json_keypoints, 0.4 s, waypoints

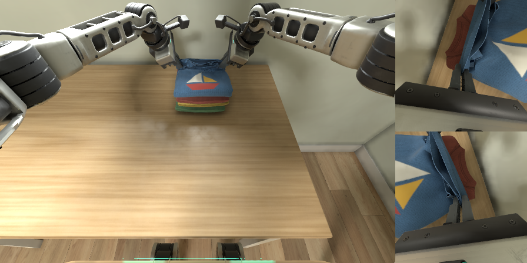R 675 -90 901, 39 35 -85, 92 -14 36, 7. L 674 65 900, 39 -34 -85, -92 -15 -36, 4. Base. Head 0 54. Camera 113 0 1278, 58 0 -81, 0 -100 0
{"right": {"points": [628.3, -131.6, 1003.2, 662.6, -88.1, 895.9, 687.2, -91.8, 905.5]}, "left": {"points": [627.0, 105.9, 1002.7, 662.8, 63.0, 895.8, 685.0, 66.6, 904.6]}, "base": [0.0, 0.0, 0.000], "head": [-0.001, 0.950]}

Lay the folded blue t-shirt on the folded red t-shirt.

{"right": {"points": [632.8, -132.0, 983.2, 666.6, -88.1, 875.9, 691.2, -91.9, 885.5]}, "left": {"points": [631.8, 105.8, 985.1, 668.7, 63.3, 878.7, 687.1, 66.3, 885.7]}, "base": [-0.2, 0.0, 0.000], "head": [-0.003, 0.937]}
